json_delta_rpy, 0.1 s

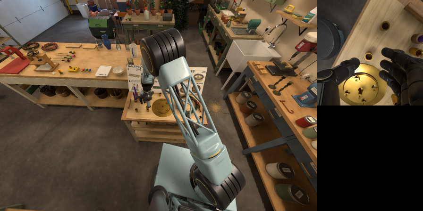R 544 472 135, -8 10 -99, 77 64 0, 46, tips 0 -36 176, 30 33 178, 0 33 178, -30 34 178. Camera 9 221 964, 55 13 -83, 23 -97 0

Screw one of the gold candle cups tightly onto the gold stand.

{"arm": {"position": {"x": -0.1, "y": 0.1, "z": 1.2}, "rotation": {"roll": -1.3, "pitch": -0.8, "yaw": 0.2}}}
